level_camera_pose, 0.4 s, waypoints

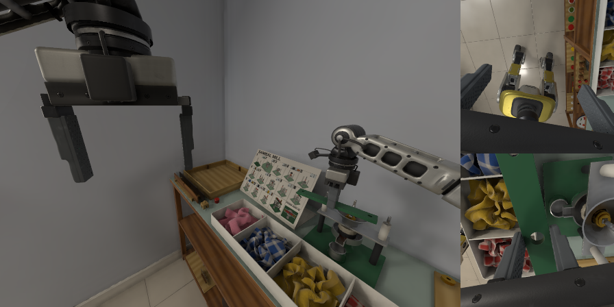R 324 291 417, 0 100 0, 71 0 71, 32. L -118 74 185, 0 100 0, 96 0 29, 110. Base. Camera 1389, 0 30 95, 100 0 0
R581573354500600500571500571032 L471518296500600500596500529110 B500500500

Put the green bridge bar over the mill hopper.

R581572354500600500571500571021 B565497437
